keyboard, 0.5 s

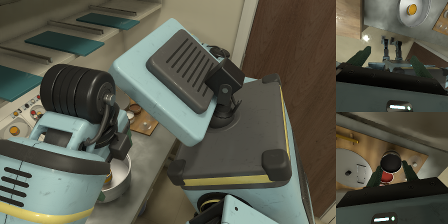R -5 642 1169, -1 100 0, 99 0 14, 55. L -94 376 290, 6 98 20, 32 -21 92, 110. Base. Camera 1582, 2 63 78, 100 -4 0

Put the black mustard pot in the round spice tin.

R> r24 x11
